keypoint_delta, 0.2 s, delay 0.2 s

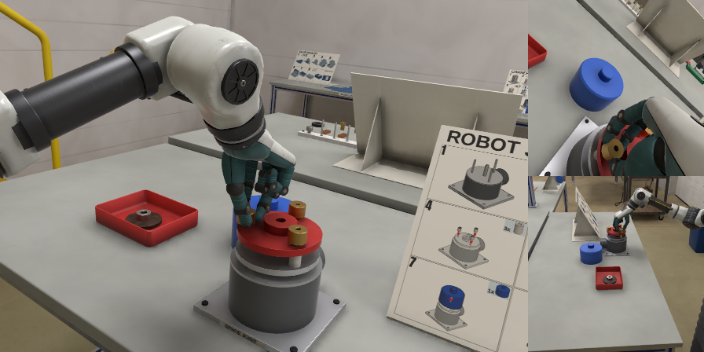R -7 238 520, 0 100 0, 47 0 88, 9, tips 6 35 122, 27 58 124, 3 61 124, -10 43 56, -22 42 51. Base. Camera 387, 3 33 94, 100 -8 0

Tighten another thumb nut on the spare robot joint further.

R499500499502500512499499493t513538480i492480491m501480490r500500500l500500500 B500500500
